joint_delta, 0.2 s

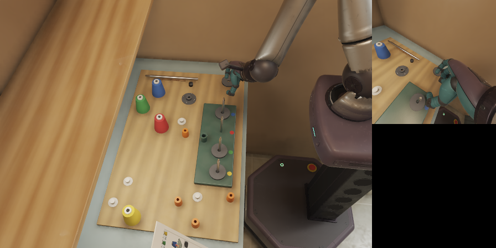R joints 49 39 45 137 67 -56 -5, 409 -134 933, 31 6 -95, 15 -99 -1, 38, tips 15 10 114, 15 83 115, 6 44 74, -10 41 66, -21 39 59. Torso joints 745. Base. Camera 420 578 1758, 11 -54 -83, -99 -13 -5

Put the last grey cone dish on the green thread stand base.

R518584435452444476545499t500500500i500499500m500500500r500499500l500500500 B500500500
